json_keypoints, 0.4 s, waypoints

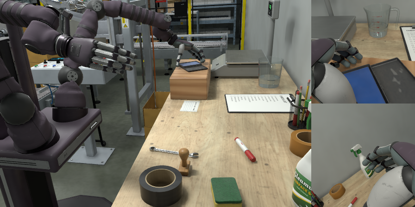R 495 -229 342, 74 52 -42, 62 -77 14, 114, tips 15 -24 137, 21 109 141, 4 109 141, -13 110 136, -28 111 118. L 601 513 134, 30 -41 -86, -87 -48 -8, 114, tips 15 33 133, 21 -115 138, 4 -115 138, -12 -115 133, -28 -115 116. Camera 777 -994 519, -23 90 -37, 97 22 -7
{"right": {"points": [406.3, -291.6, 392.9, 453.2, -177.1, 333.1, 536.9, -280.3, 351.5], "thumb": [15.0, -24.4, 137.4], "index": [21.1, 109.2, 140.6], "middle": [3.9, 109.5, 140.5], "ring": [-12.6, 110.0, 135.9], "little": [-28.1, 111.1, 118.2]}, "left": {"points": [565.0, 562.4, 236.8, 542.7, 480.5, 128.6, 660.0, 544.9, 138.9], "thumb": [14.6, 32.8, 132.6], "index": [21.5, -115.3, 137.5], "middle": [3.6, -115.0, 137.6], "ring": [-12.3, -114.6, 133.4], "little": [-28.4, -114.6, 116.0]}}

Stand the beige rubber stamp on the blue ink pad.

{"right": {"points": [406.2, -291.7, 392.7, 453.2, -177.1, 333.1, 536.9, -280.4, 351.4]}, "left": {"points": [565.8, 556.7, 251.0, 543.5, 474.7, 142.9, 660.8, 539.1, 153.2], "thumb": [15.3, 32.1, 133.4], "index": [21.5, -117.8, 136.4], "middle": [3.7, -117.7, 136.4], "ring": [-12.3, -117.8, 132.0], "little": [-29.2, -117.8, 113.7]}}
